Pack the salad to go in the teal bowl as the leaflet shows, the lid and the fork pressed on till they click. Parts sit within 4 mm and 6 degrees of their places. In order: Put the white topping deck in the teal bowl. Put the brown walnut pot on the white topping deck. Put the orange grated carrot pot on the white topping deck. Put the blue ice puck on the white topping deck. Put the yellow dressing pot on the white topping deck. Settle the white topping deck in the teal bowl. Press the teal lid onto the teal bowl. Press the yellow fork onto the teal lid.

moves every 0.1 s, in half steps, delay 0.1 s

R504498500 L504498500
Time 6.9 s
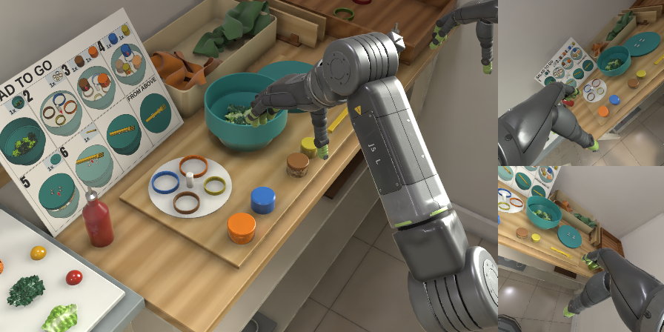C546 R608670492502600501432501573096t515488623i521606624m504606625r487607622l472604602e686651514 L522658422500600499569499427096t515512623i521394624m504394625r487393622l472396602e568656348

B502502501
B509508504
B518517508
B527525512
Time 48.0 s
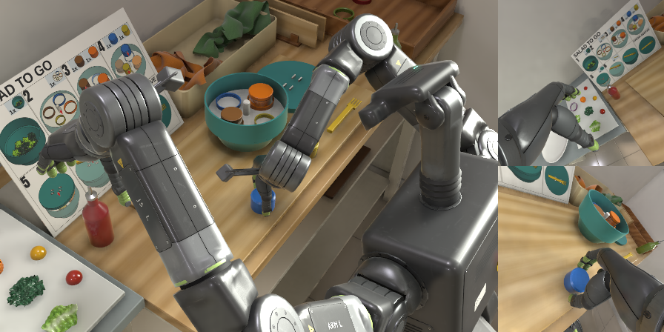C546 R514733453502600499489501599051t515514624i524579625m506581625r490540566l478539559e559664490 L449658396501600500580499440096t515512623i521394624m504394625r487393622l472396602e506656331

Rt500497500i500501500m500495500
Rt501503500i499498500m500498500
Rt501510499i499495500m500496499r500500498l500500498
Rt501515498i499493499m500494498r500500497l501500497
hold
Rt500514498i500491499m500491498r500500497l501501498
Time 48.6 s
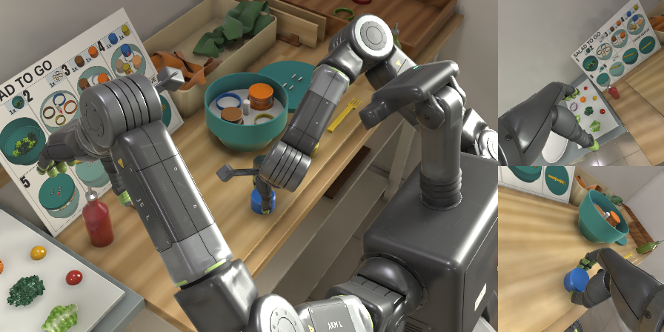C546 R514733453502600499489501599045t515516624i523576625m506576625r490540564l479539557e558664490 L449658396501600500580499440096t515512623i521394624m504394625r487393622l472396602e506656331

Rr500500497l500500498
Rl500500498
Rt501515498r500500497l500500498
R503496500
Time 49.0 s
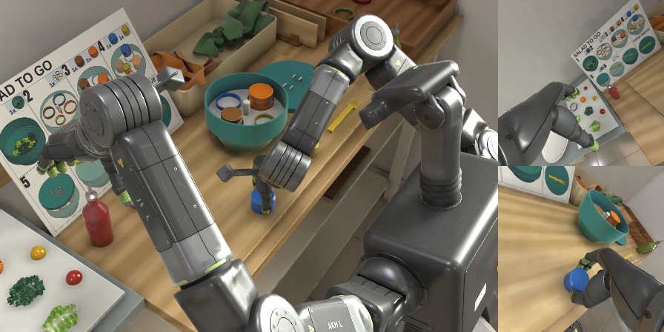C546 R514733453502600499489501599045t515516624i524575625m507576625r490540561l479540555e558664490 L449658396501600500580499440096t515512623i521394624m504394625r487393622l472396602e506656331

R501486501m499493498r500501497l500501498
R501468501
R503440500
R501416501r499501499l500501499
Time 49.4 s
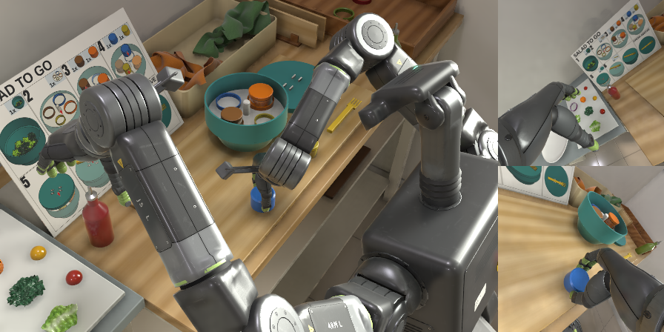C546 R514729453502600499489501599044t515516624i524575626m506575625r491541557l479541552e560661490 L449658396501600500580499440096t515512623i521394624m504394625r487393622l472396602e506656331

R499400513500506500500
R495398530500512500500
R486412557500520500500r500501499
R479428580500526500500e526474504
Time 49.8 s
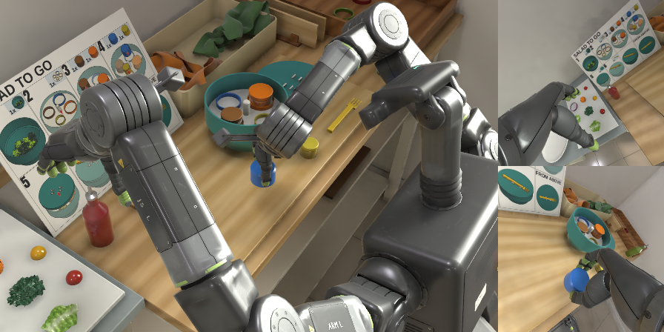C546 R513709457502600499495501600044t515516624i524575626m506575625r490542557l478542551e566655491 L449658395501600500580499440096t515512623i521394624m504394625r487393622l472396602e506656331

R473454599500532500500e528468496
R473476605501536501500e519476490
R472494609501538501500e503498497
R471500608501538501500e486516506
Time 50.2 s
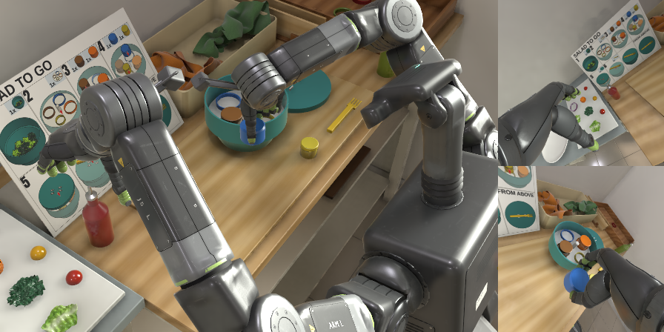C546 R508701475502600499515501599044t515516624i524575626m506575625r490542556l478542551e570651490 L449658396501600500580499440096t515512623i521394624m504394625r487393622l472396602e506655330

R468500608501538501500e472534513
R471498608501538501500e465538506
R473502605500538500500e461536489
R473504602501538501500e455538476
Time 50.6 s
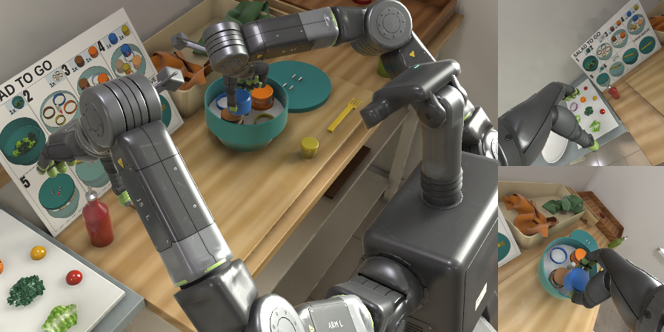C546 R501702497501600498541501591044t515516624i524575626m506575625r490542556l478542551e566657492 L449659396501600499580499440096t515512623i521394624m504394625r487393622l472396602e506656330

R479518583501532501500e454544483
R485536562501522501500
R495544539501512501500
R501544520501506501500e490530520
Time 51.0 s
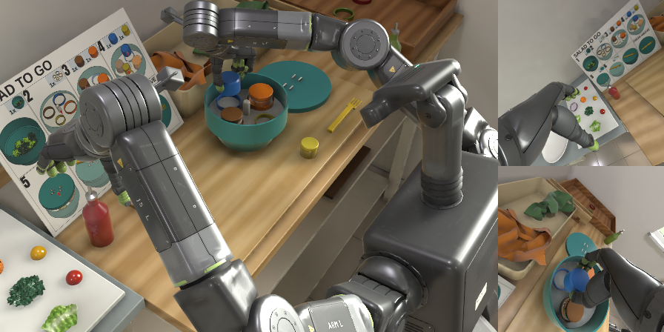C546 R495705514501600497561502579044t515516624i524575626m506575625r490542556l478542551e557665490 L449658395501600500580499440096t515512623i521394624m504394625r487393622l472396602e506655330

R502528507e497522519
R503518503e495516512
Re497504503
hold
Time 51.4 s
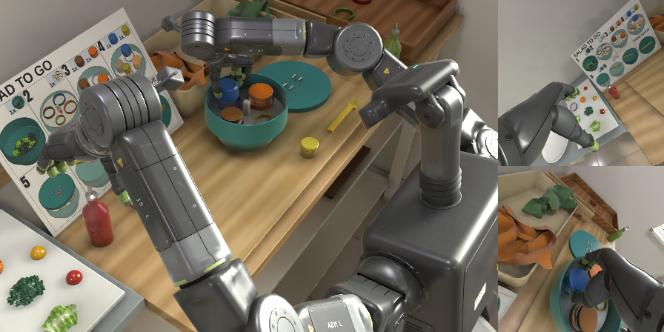C546 R495712517500600498563501577044t515516624i524575626m506575625r490542556l478542551e557669494 L449658396501600500580499440096t515512623i521394624m504394625r487393622l472396602e506656330

hold
R503500500t502515498i498492499m501494499r500501500
hold
hold
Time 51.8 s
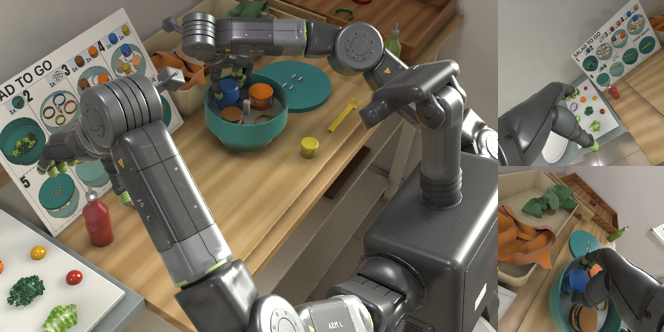C546 R495713517500600498563501578044t515516624i524575626m506575625r490542556l478542551e557669494 L449658395501600500580499440096t515512623i521394624m504394625r487393622l472396602e506656330

hold
R506504500
R506512500e499510510
R504516501e496516513
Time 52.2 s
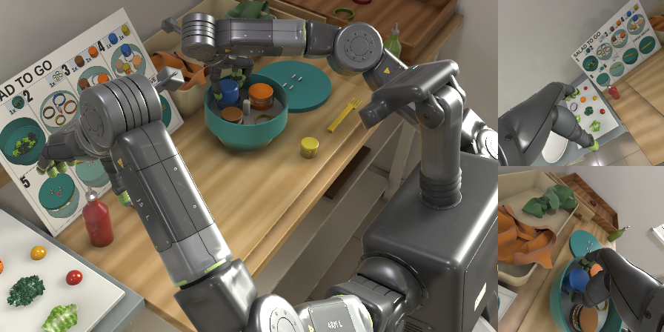C546 R495713517500600498563501578045t515516624i524575626m507576625r490543556l478542551e557669494 L449658396501600500580499440096t515512623i521394624m504394625r487393622l472396602e506656330

R504518501e496516513
R504514501e498510509
R504510498e495510506
R504506498
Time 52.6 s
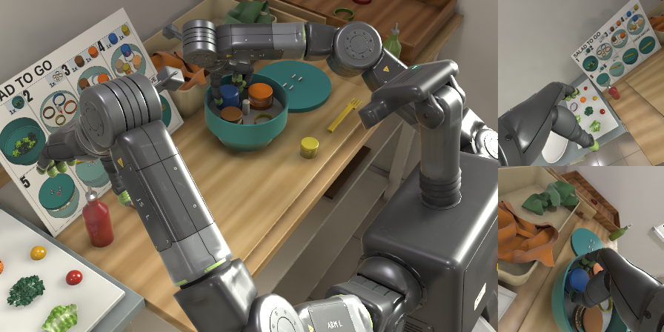C546 R495717517500600498563501578045t515516624i524575626m507576625r490543556l478542551e557671497 L449658396501600499580499440096t515512623i521394624m504394625r487393622l472396602e506656330

hold
R501498501500500500500
hold
hold
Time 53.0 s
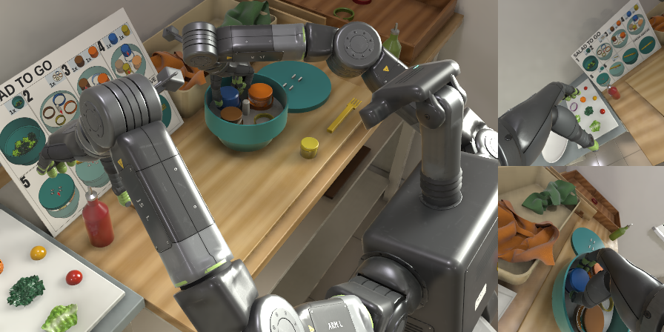C546 R495718517500600498563501578045t515516624i524575626m507576625r490543556l478542551e557672498 L449658395501600500580499440096t515512623i521394624m504394625r487393622l472396602e506656330

R504500501t500507499i499496499m500497499
Rt500501500i500499500m500499500
Rt500499500i500501500m500501500
Rt500499500i500502500m500502500
Rt500499500i500503500m500503500
R503498500t500498500i500503500m500503500
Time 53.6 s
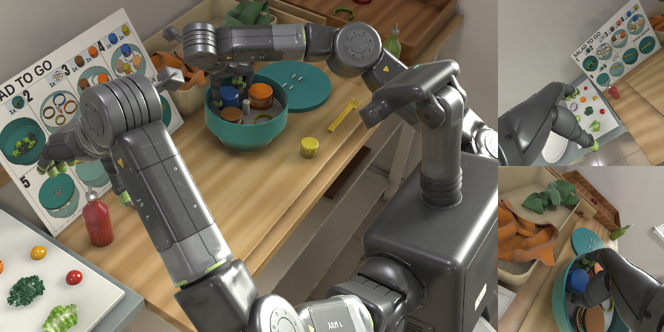C546 R495718517500600498563501578048t515514624i524577626m506577625r490543556l478542551e557672498 L449658396501600500580499440096t515512623i521394624m504394625r487393622l472396602e506656330

Rt500493500i500508500m500507500r500499502l500499501
Rt500495500r500498506l501497503
Rt500497500i500504500r500499505l501498505
Rr500499503l500499503
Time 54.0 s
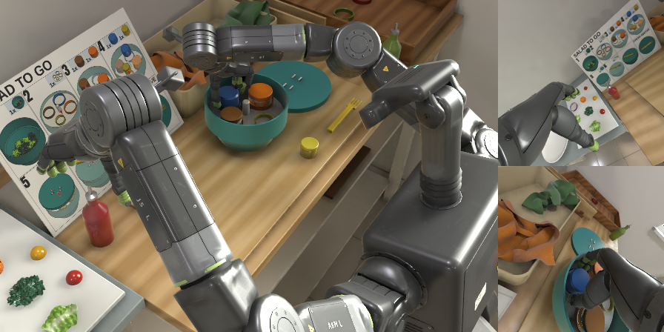C546 R495718517500600498563501577060t515509624i524584626m507583625r490542559l478540553e557672498 L449658396501600500580499440096t515512623i521394624m504394625r487393622l472396602e506656330

Rr500500502l500500502
Rr500500502l500500502
R503490500r500500502
R504478501r500500502l500500502
R507460498r500500502l500500502e500478476
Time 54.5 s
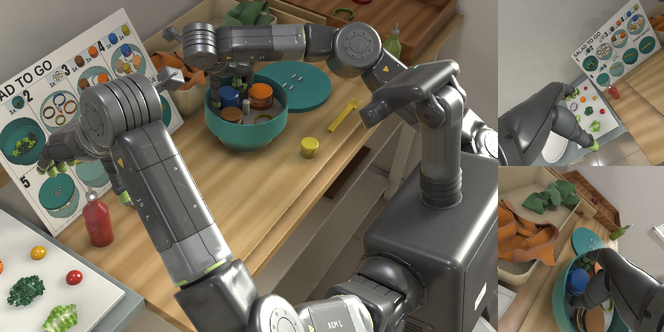C546 R495718517501600498563501578061t515508624i524585626m507585625r490541563l479539557e557672498 L449658396501600500580499440096t515512623i521394624m504394625r487393622l472396602e506656330

R511444494500498500500e504464466
R525444484500492500500r500499501
R549466472500484500500r500499501
R567488464500478500500
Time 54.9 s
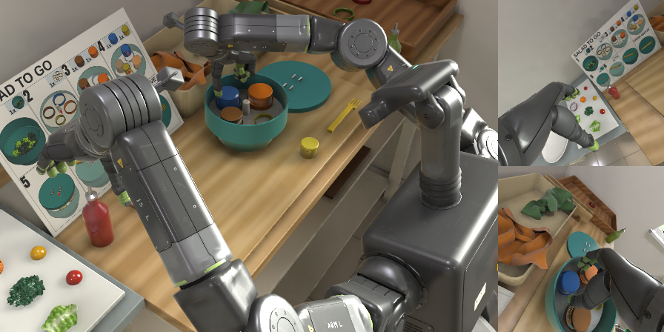C546 R497708516501600498561501579061t515508624i524585626m507585625r490541565l478539559e559665494 L449658395501600500580499440096t515512623i521394624m504394625r487393622l472396602e506656330

R581496457500474500500
R595496451500470500500
R603496445499468499500
R604496443499466499500
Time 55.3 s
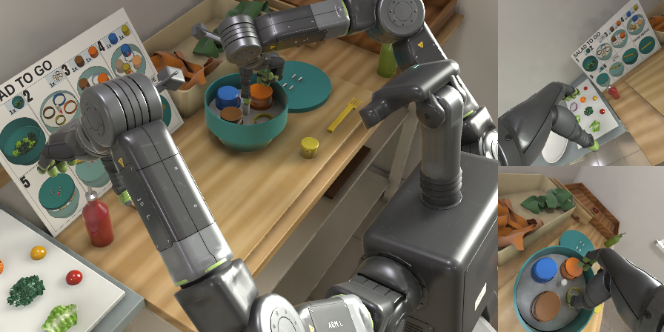C546 R513707507501600499546500589061t515508624i524585626m507585625r490540566l479539559e577653502 L449658396501600499580499440096t515512623i521394624m504394625r487393622l472396602e506656330

R603502445499466499500e585470525
R600510445499468499500e578478518
R583530456499474499500e552494520
R555554471499482499500e517518529
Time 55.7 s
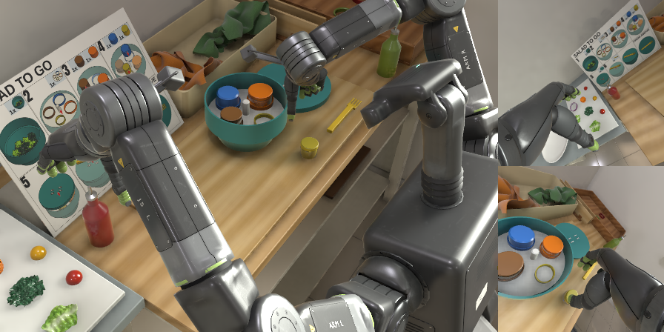C546 R534708496501600499523500597061t515508624i524585626m507585625r490540566l479539559e595647508 L449658396501600500580499440096t515512623i521394624m504394625r487393622l472396602e506656330

R526562486
R511558494
R504540498
R504524501
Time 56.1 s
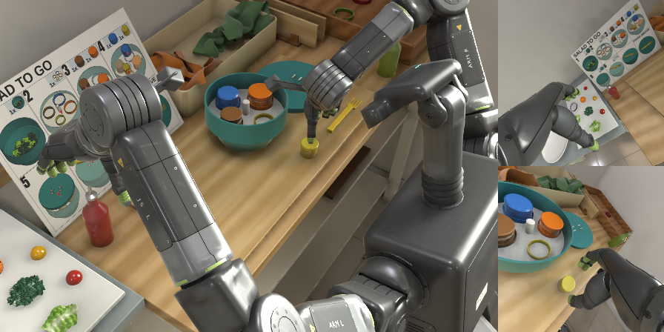C546 R541719492501600499516501599061t515508624i524585626m507585625r490540566l479539559e596650513 L449659396501600499580499440096t515512623i521394624m504394625r487393622l472396602e506656330

R504510501
hold
R501500501
hold
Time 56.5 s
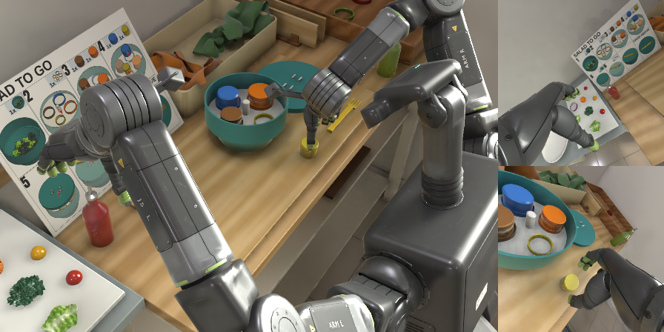C546 R541723492501600499516501599061t515508624i524585626m507585625r490540566l479539559e595651513 L449658396501600500580499440096t515512623i521394624m504394625r487393622l472396602e506656330

hold
hold
R503510500500498500500
R501522501
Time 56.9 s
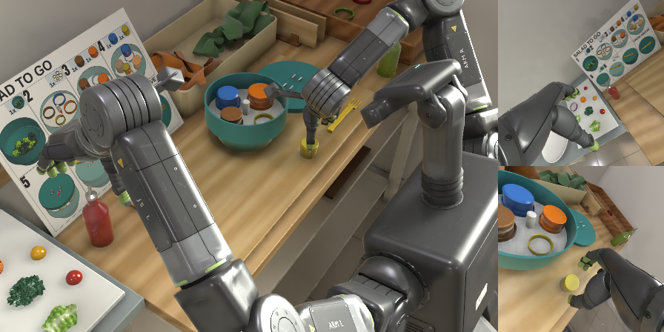C546 R541723492501600499516501599061t515508624i524585626m507585625r490540566l479539559e595651513 L449658396501600500580499440096t515512623i521394624m504394625r487393622l472396602e506656330

R501534501
R501538499
R503532497e483506498
R501518499
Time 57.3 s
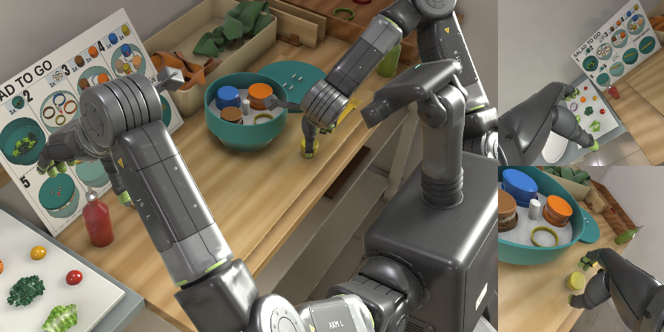C546 R541731492502600499515501599061t515508624i524585626m507585625r490540566l479539559e592654515 L449658396501600500580499440096t515512623i521394624m504394625r487393622l472396602e506656330

R503506500
hold
hold
Rt500503500i500498500m500497500
R503498500t500508500i500492500m500492500
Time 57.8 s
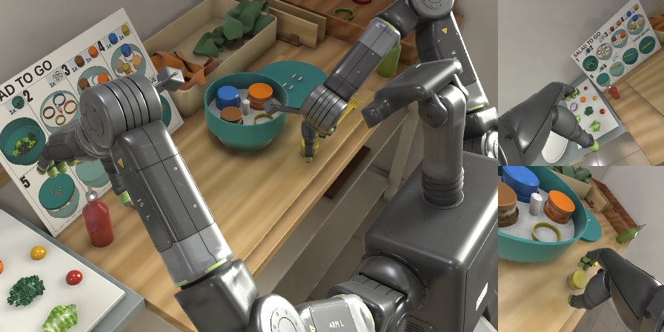C546 R541732492501600499515501599061t515508624i524585626m507584625r490540566l479539559e591654514 L449658396501600500580499440096t515512623i521394624m504394625r487393622l472396602e506656330

Rt500512500i500489500m500488500
Rt500511500i500488500m500488500
Rt500510500i500494500m500495500
Rt500503500i500494500m500495500
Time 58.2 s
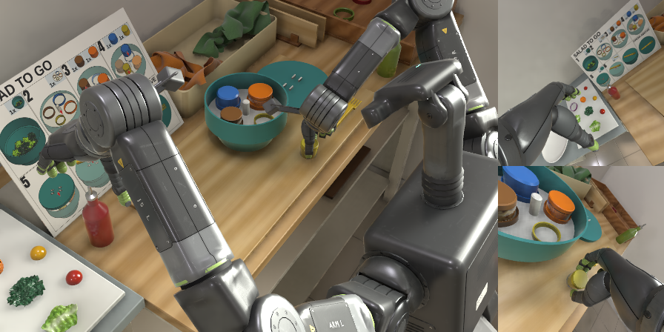C546 R541732492501600499515501599037t515520625i524572626m507572625r490540566l479539559e591654514 L449658396501600500580499440096t515512623i521394624m504394625r487393622l472396602e506656330

Rt500500499i500498499m500498499
Rt501505499i499495499m500495499r500500499l500500499
Rt501512497i499494498m500495498r500500497l501500497
Rt501514497i499494499m500495498
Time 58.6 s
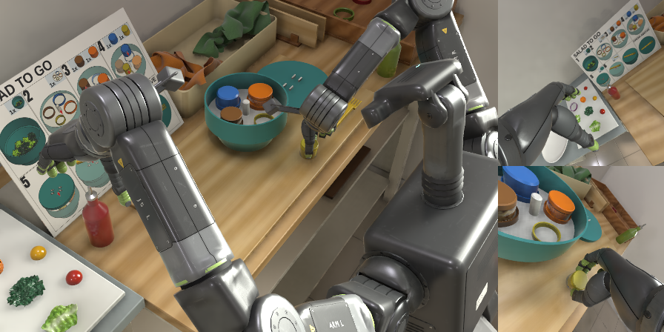C546 R541732492501600499515501599034t515521624i524570625m507569625r490540565l478539559e591654514 L449658396501600500580499440096t515512623i521394624m504394625r487393622l472396602e506656330

Rt501515497i499492499m499493498r500500497
Rr500500497l500500498
Rl500500498
Rr500500497l500501498
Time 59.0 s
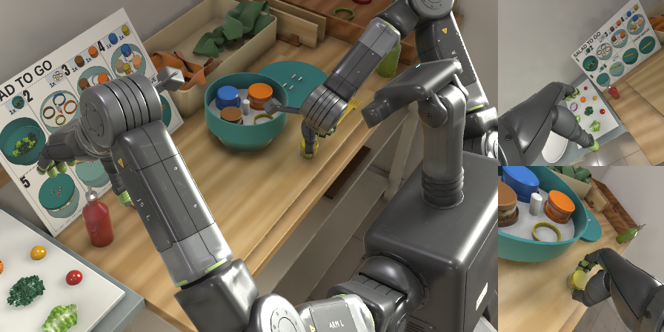C546 R541732492501600499515501599032t515522624i523570626m506569625r490540561l479539555e591654514 L449658396501600500580499440096t515512623i521394624m504394625r487393622l472396602e506656330

Rr500500497l501501498
hold
Rt500514497r500501498l500501498
R503486500
R504472501
